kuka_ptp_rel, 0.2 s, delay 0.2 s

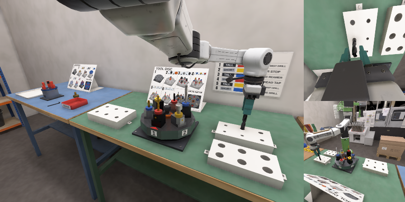R joints 29 74 87 52 -75 -83 48, 643 -532 134, 0 0 -100, -77 64 0, 31. Torso joints 557. Base. Camera 188 6 415, 91 -21 -36, -24 -97 -4

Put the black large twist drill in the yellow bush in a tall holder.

GRIP(0.3)
